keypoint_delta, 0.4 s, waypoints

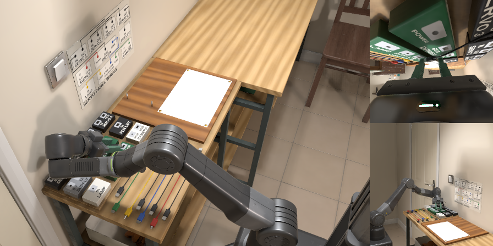R -245 992 835, 56 63 54, -70 1 71, 36. Base. Camera 1045, 0 72 69, 100 -1 0

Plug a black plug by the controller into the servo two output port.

R501503501474501525525500474 B500500500
